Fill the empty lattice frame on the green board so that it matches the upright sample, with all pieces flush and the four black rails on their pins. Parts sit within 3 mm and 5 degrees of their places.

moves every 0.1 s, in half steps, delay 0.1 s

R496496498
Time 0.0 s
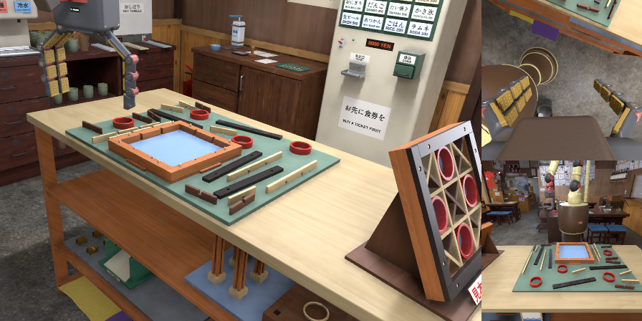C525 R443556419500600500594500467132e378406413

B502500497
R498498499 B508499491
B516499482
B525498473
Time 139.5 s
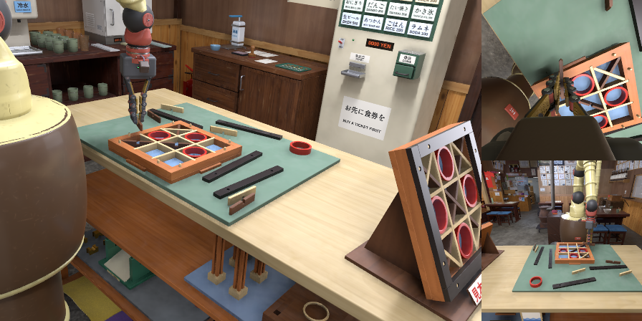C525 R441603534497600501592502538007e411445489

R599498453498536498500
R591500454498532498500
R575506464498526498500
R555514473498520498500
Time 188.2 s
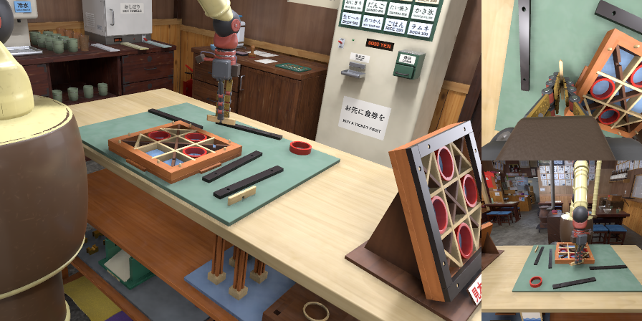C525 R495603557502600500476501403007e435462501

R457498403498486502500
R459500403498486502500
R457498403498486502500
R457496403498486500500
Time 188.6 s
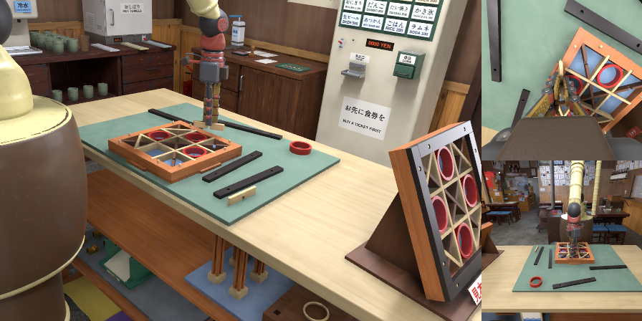C525 R486603537501600500486501401007e430454491

R457496401498486500500
R457498403496486500500
R457498403496486502500
R459498405498486502500
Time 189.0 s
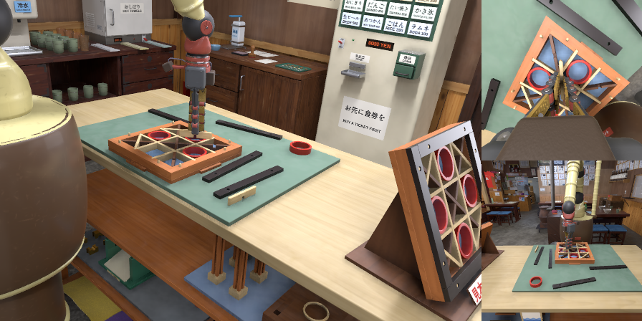C525 R477602517502600500496500400007e425448480

R462496413498486500500
R464498421498488500500
R472508439498492500500
R481516457498494500500
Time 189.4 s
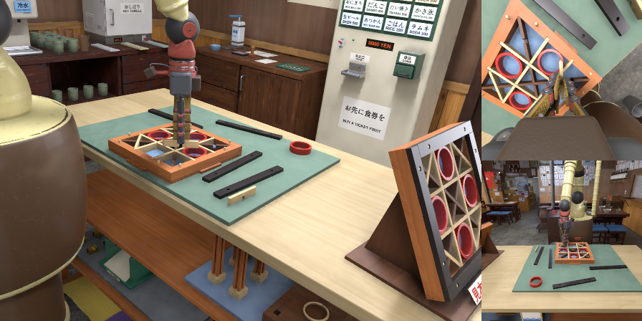C525 R469603498502600500506500400007e421445472

R489518478
R494516492
R498508498
hold
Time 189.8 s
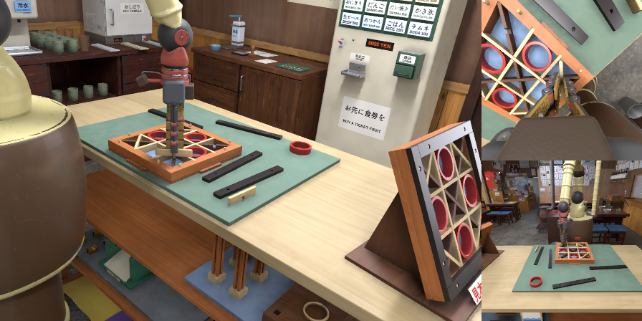C525 R468607495501600498507498400007e423447472

hold
R498496498
hold
hold
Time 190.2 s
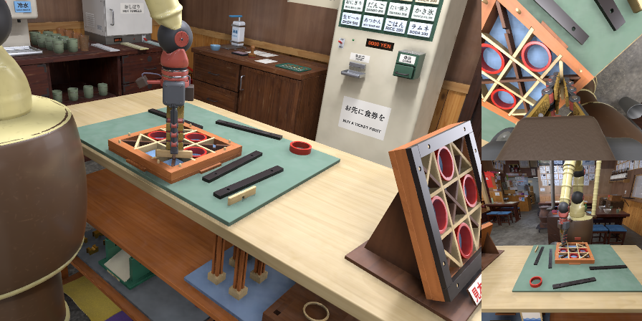C525 R468607495502600499507498400007e422446472

hold
hold
hold
hold
hold
hold
hold
R498498500
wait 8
R498500498
R498504498
R498504498
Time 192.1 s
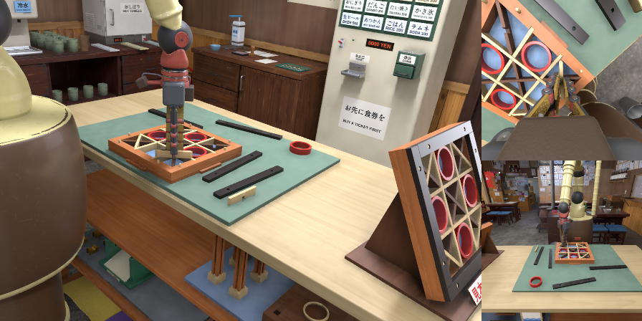C525 R468608495501600498507498400007e423447473

R498504500
R498504500
R498504500
hold
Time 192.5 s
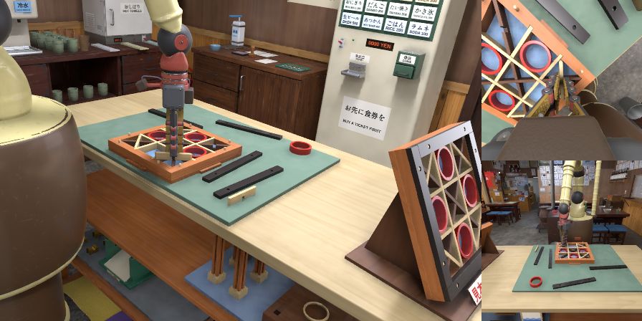C525 R468609495501600498507498400007e424448473

hold
R498498498
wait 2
R500504498
R500512500
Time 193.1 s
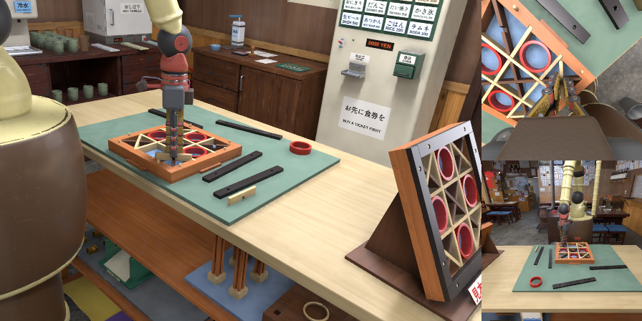C525 R468610495502600499507498400007e424448473

R498512500
hold
R498498498
hold
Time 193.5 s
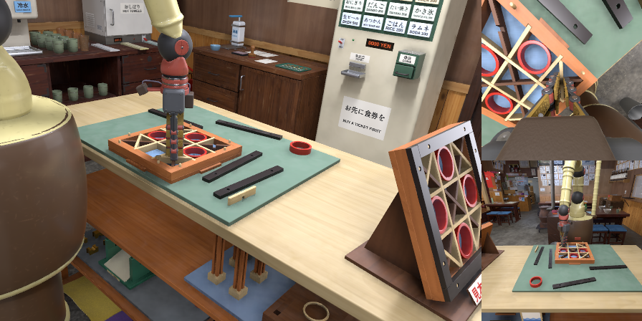C525 R468612495501600498507498400007e425449474

hold
R498498498500500500514
R498498498500500500510
hold
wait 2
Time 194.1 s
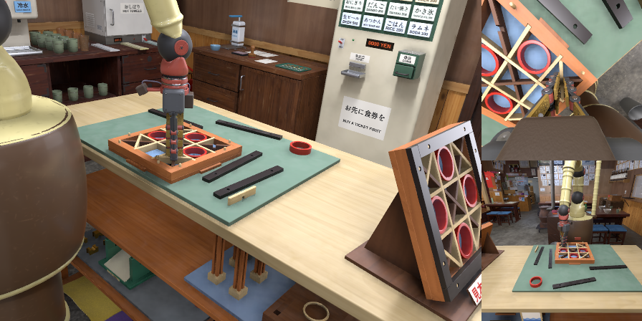C525 R468612495501600499507498400011e425449474

hold
hold
hold
R500488500500498500500
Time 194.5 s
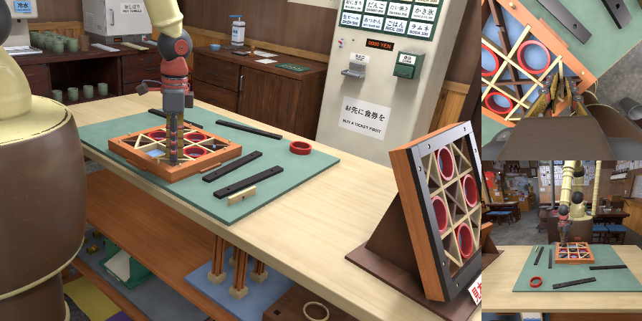C525 R468611495501600499507498400017e425449474

R504476496500496500505
R522464483500490500500
R541462465500480500500
R567472452502470500500
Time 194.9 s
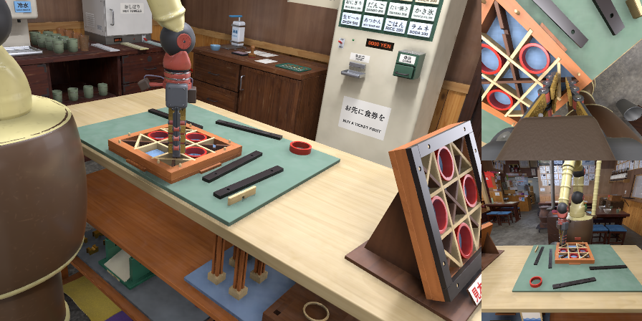C525 R473606492502600499515499401018e424446470

R580488440502464500500
R588498434500460500500
R588500432500460500500
R588498434500460500500
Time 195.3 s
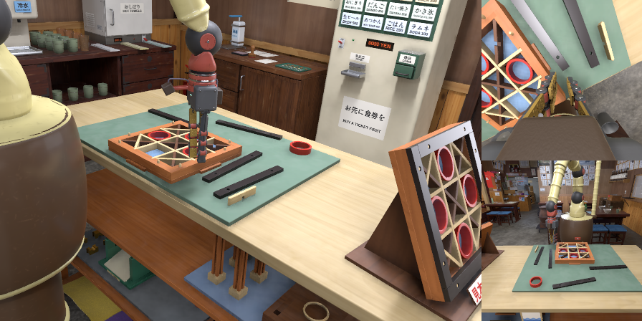C525 R491605479501600501541500409023e434449464

R586496434498460498500
R580500438498460498500
R574506444498464498500
R557518456500472500500
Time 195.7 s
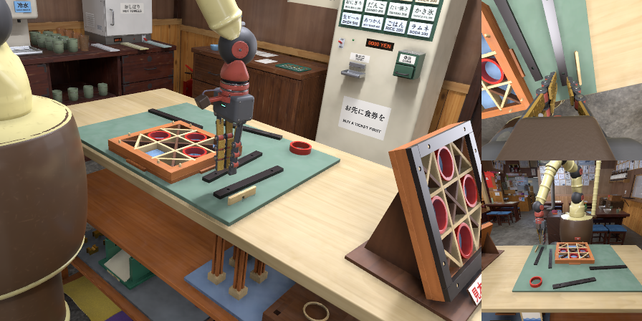C525 R510606465500600501567501426023e444454457

R541528469500480500500
R520528485498490498500
R506520496498496496500
R498512500
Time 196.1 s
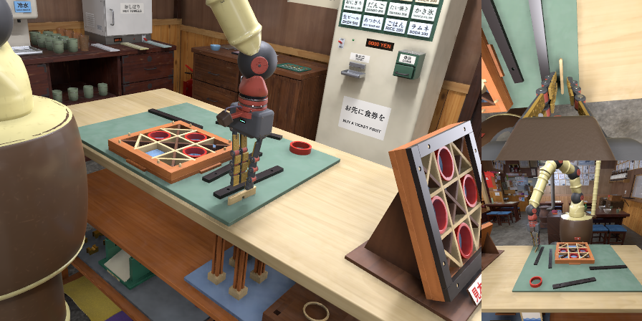C525 R514611462500600501572501430023e450459456

hold
hold
R498498500500500500500
hold
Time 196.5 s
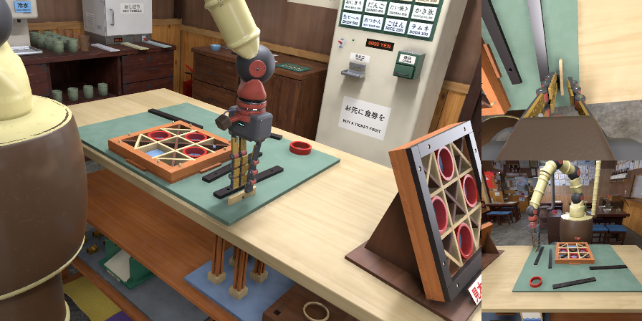C525 R514612462500600501572500430023e450460456

hold
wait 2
R496494500
hold
hold
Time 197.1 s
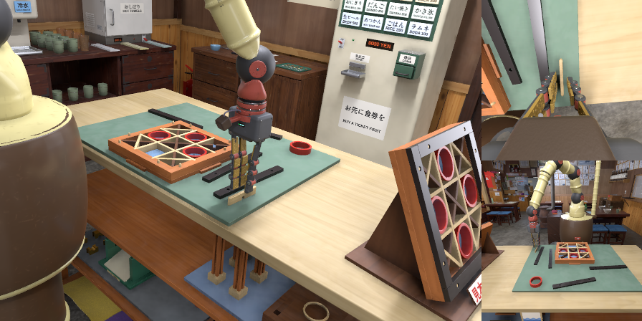C525 R514612462500600501572500430023e450460456

hold
R496502500
R496508500
R494512500
R496512500
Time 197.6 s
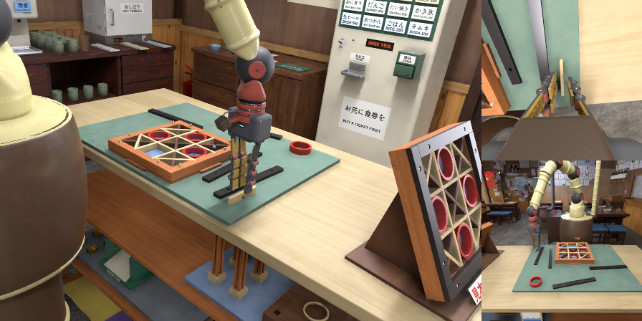C525 R514614462500600501572500430023e451461456

R496510500
R498506500
R498502500
hold
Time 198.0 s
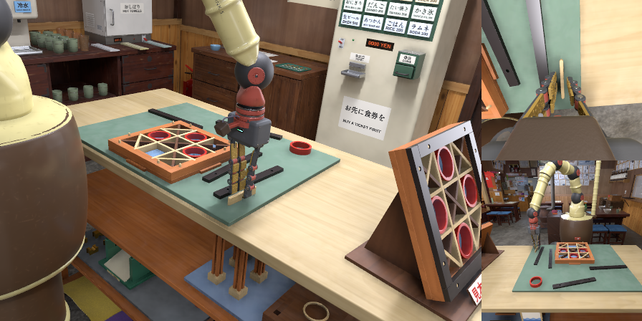C525 R514616462500600501572500430023e452462456

hold
R496496500500500500478
hold
hold
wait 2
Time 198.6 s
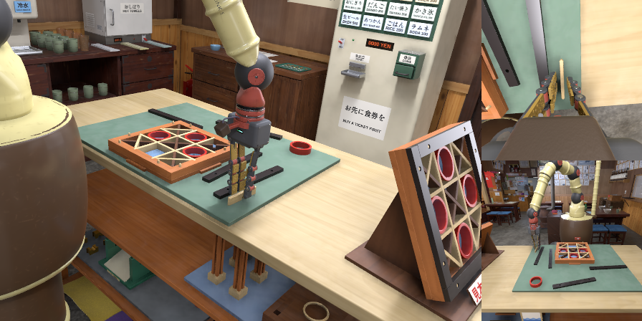C525 R514616462500600501572501430022e452462456

hold
hold
hold
hold
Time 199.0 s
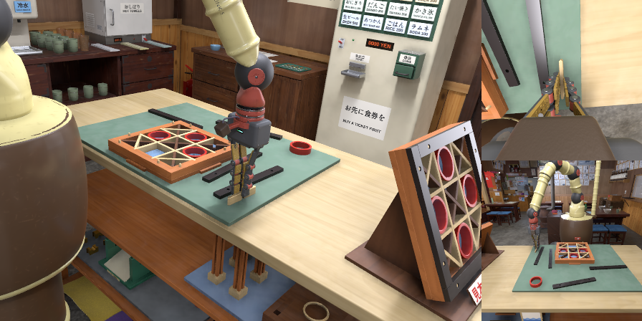C525 R514616462500600501572501430008e452462456

hold
hold
hold
R498484500
